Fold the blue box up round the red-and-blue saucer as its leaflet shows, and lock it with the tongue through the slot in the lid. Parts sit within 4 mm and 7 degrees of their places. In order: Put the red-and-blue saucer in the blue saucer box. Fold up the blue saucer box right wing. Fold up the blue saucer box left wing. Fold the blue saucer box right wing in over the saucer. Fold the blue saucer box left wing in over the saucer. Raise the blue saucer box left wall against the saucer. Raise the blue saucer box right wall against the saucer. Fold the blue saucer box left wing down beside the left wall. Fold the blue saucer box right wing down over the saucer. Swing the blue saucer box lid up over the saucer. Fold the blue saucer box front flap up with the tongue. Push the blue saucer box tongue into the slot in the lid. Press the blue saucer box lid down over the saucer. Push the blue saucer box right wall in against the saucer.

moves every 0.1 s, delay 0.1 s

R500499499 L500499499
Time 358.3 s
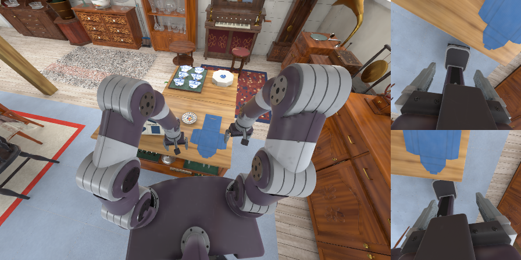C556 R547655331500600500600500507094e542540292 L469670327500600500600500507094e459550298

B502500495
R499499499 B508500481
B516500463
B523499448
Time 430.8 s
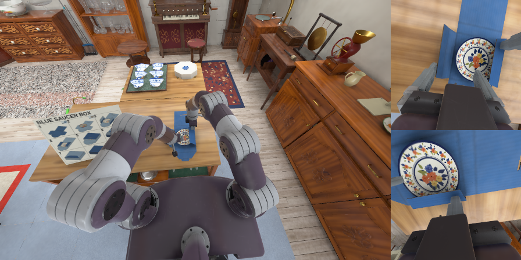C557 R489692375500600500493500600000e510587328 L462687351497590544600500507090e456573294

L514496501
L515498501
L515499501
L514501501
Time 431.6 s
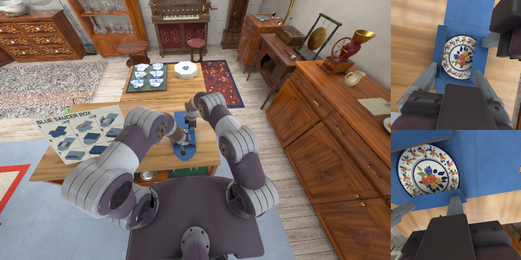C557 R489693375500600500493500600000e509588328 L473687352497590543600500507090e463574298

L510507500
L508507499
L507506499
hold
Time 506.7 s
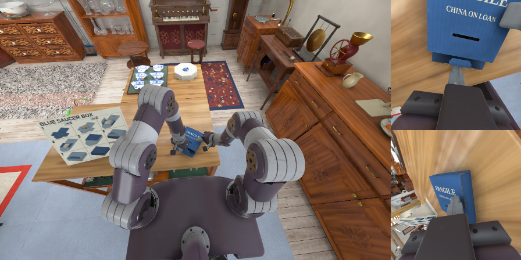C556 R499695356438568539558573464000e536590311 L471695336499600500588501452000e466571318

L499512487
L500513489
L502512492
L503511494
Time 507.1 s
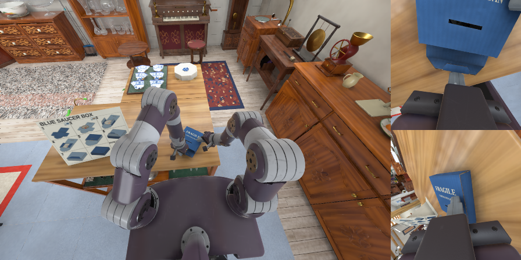C556 R499695356438568539558573464000e536590311 L471700331499600500588501452000e468575319

L504511495
L505513497
L503514500
L500514502
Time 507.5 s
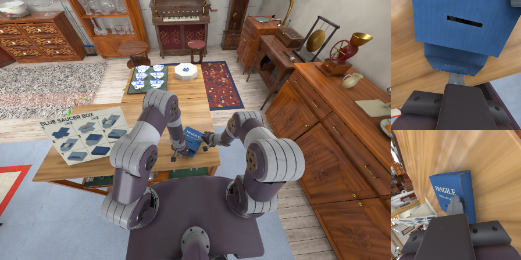C556 R500695357439569539559573464000e537591311 L473702331500600502588501453000e469578320

L496505506
L494500506
L493500506
L494500506
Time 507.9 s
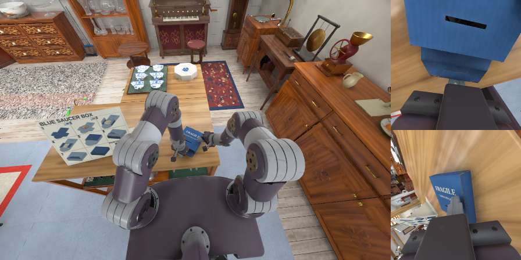C556 R499695356438568539558573464000e536590311 L471705332499600500588501452000e467579321

L496500504
hold
hold
hold
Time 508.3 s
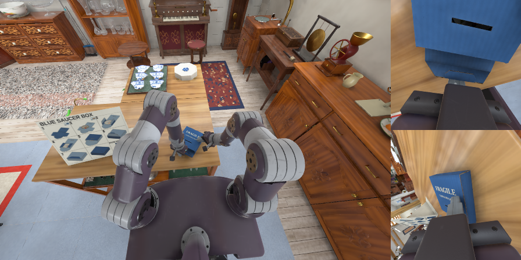C556 R499695356438568539558573464000e536590311 L470705333500600500588501452000e466579322

hold
L500499502
L500498502
L500497502
L500496502
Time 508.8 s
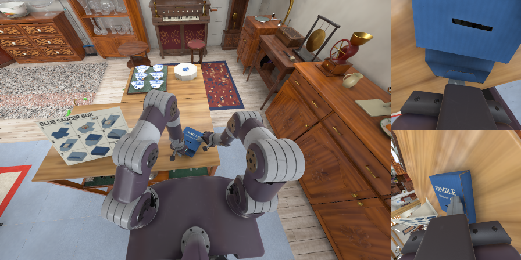C556 R499695356438568539558573464000e536590311 L470704333499600500588501452000e466578321

L500496501
L500496502
L500496502
L501496502
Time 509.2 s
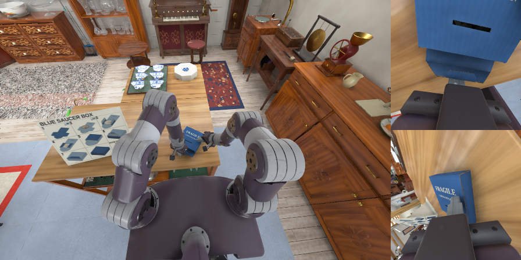C556 R499695356439568539558573464000e536590311 L470703333499600500588501452000e466577321

L501495503
L501495503
L501495503
L502496504
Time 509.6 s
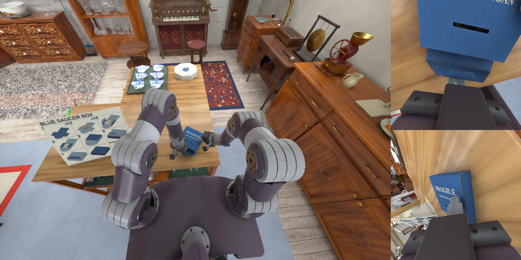C556 R499695356439568539558573464000e536590311 L470702334499600500588501452000e466576321

L502496504
L503496505
L503496506
hold
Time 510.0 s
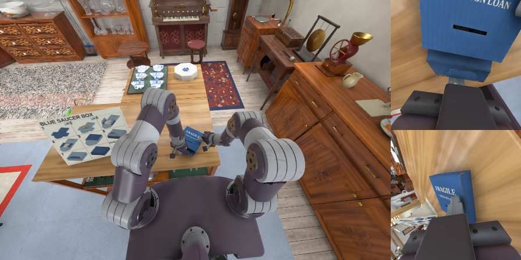C556 R499695356439569539558573464000e536590311 L470700335499600499588501452000e466575320

hold
hold
L501498504
L501496504
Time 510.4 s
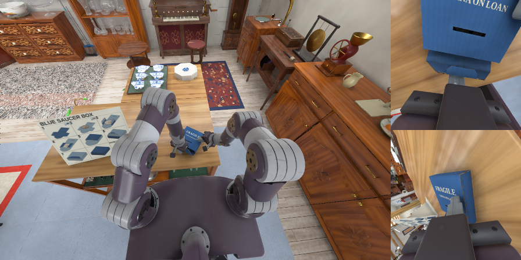C556 R499695357439568539558573464000e536590311 L471700335499600500588501452000e466574320

L502496504
L502497504
L503497505
L503497505
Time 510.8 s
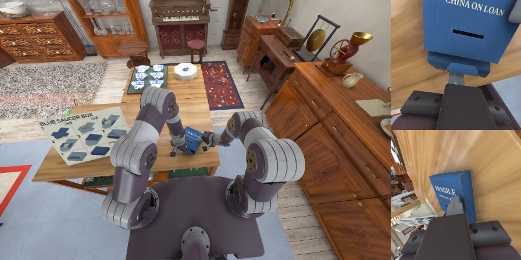C556 R499695356439568539558573464000e536590311 L471698336499600500588501452000e466573320

L503499506
L504500506
L504501506
L503501506
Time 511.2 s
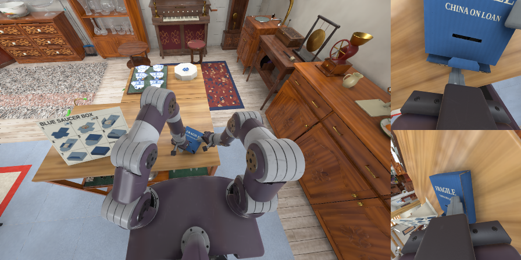C556 R499695356439568539558573464000e536590311 L472698338499600500588501452000e466574320

L503501505
L503500504
L503500504
L503500503
